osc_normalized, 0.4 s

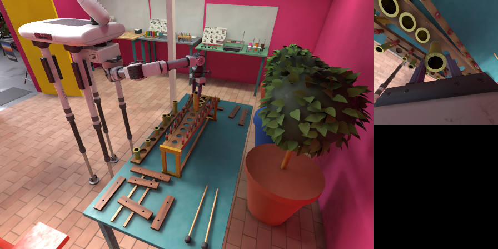R 812 74 342, 0 0 -100, 82 -57 0, 48. Base. Camera 1175 -1061 933, -29 76 -58, 93 36 1

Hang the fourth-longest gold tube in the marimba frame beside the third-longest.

[0.006, 0.001, -0.348, 0.000, 0.000, 0.000, 0.36, 0.000, 0.000, 0.000]
